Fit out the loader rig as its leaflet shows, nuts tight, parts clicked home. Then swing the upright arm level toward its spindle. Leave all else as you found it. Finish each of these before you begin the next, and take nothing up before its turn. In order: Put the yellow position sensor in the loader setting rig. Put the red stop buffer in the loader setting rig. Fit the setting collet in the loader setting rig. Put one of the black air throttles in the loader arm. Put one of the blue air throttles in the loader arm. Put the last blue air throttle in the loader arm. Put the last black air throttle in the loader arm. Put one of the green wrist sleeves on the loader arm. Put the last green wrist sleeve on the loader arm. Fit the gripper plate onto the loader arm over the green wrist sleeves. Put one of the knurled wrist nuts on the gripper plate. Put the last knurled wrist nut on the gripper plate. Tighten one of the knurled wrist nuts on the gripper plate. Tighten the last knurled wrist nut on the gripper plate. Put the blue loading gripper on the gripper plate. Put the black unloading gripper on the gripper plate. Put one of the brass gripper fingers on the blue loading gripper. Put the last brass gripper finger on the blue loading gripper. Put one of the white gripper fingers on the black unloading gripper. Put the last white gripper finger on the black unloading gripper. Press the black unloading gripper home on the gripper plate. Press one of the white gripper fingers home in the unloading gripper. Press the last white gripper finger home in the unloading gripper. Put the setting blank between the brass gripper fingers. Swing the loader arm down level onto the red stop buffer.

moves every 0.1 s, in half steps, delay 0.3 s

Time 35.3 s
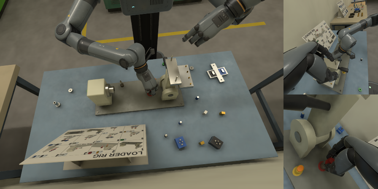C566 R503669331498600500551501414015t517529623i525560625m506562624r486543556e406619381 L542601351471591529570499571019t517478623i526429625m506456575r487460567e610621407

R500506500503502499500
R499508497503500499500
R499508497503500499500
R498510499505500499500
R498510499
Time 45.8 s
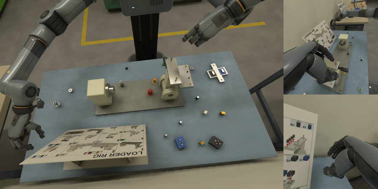C566 R379648262514591461450472418036t517520624i526573625m506572625r487541567e393610389 L542601351471591529570499572019t517478623i526429625m506456575r487460567e610621407

hold
R498500511503502502500
R493502528508502502500
R486504552512504503500
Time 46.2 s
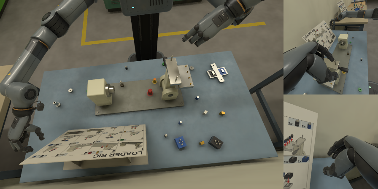C566 R378648261513591460450471418036t517520624i526573625m506572625r487541567e394610388 L542601351471591529570499571019t517478623i526429625m506456575r487460567e610621407

R483506573519506504500
R479508587522506506500e455476562
R479512592524506507500
R481516593525504505500
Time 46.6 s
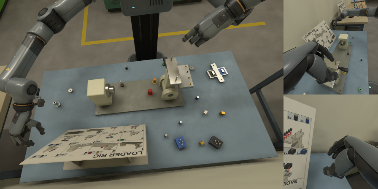C566 R376650272510594468448477418036t517520624i526573625m506572625r487541567e387606396 L542601351471591530570499571019t517478623i526429625m506456575r487460567e610621407

R483522594527504506500
R483524594527504506500
R482524591527504506500
R485526582522504506500
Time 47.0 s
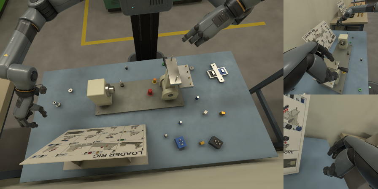C566 R371653292504599484445489417036t517520624i526573625m506572625r487541567e379599409 L542601351471591530570499571019t517478623i526429625m506456575r487460567e610621407

R487530571516504505500
R491534555511502502500
R494534538
R498528524503500499500
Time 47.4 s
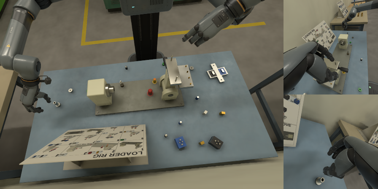C566 R368659311499600499443499418036t517520624i526573625m506572625r487541567e375591418 L542601351471591530570499571019t517478623i526429625m506456575r487460567e610621407

R499518513
R500508507
hold
hold
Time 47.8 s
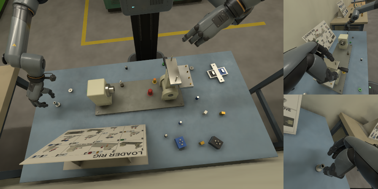C566 R367665317499600502443501418036t517520624i526573625m506572625r487541567e375589421 L542601351471591529570499571019t517478623i526429625m506456575r487460567e610621407

hold
R499504497
R501508498
R500514500
R502520501
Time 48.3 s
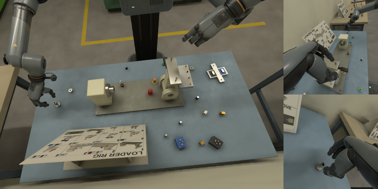C566 R367666317499600502443501418036t517520624i526573625m506572625r487541567e375589421 L542601351471591529570499571019t517478623i526429625m506456575r487460567e610621407

R503526499
R501528498
R501528498
R500526500
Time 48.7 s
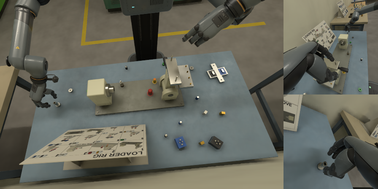C566 R367670317499600502443501418036t517520624i526573625m506572625r487541567e375592420 L542601351471591529570499571019t517478623i526429625m506456575r487460567e610621407

R502524501
R502524501
R500518500
R500510500
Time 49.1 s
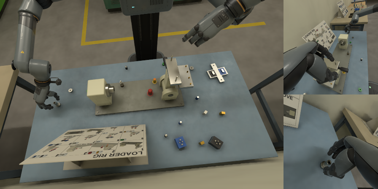C566 R367675317499600502443501418036t517520624i526573625m506572625r487541567e375594420 L542601351471591529570499571019t517478623i526429625m506456575r487460567e610621407

hold
R500500500
hold
hold
